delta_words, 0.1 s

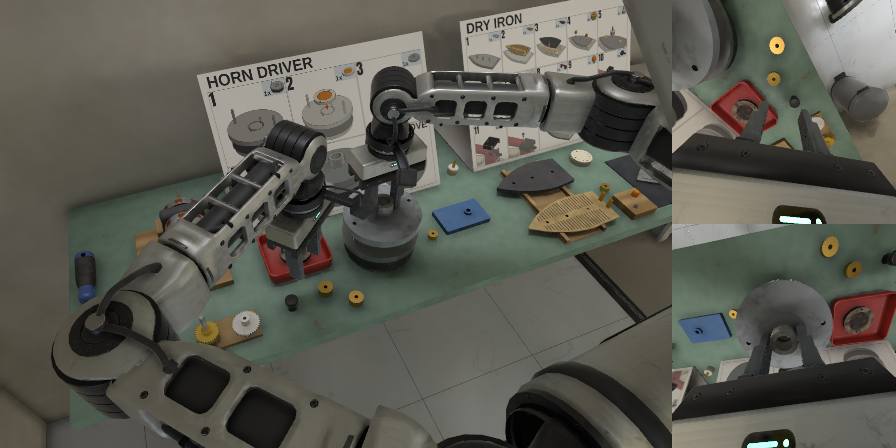R 75 565 559, 0 100 0, -90 0 -43, 34. L -50 566 445, 0 100 0, -45 0 -89, 43. Base. Camera 677, 0 74 67, 100 1 0

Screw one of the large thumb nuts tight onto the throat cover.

R down 2 close 10 L right 0 B500500500
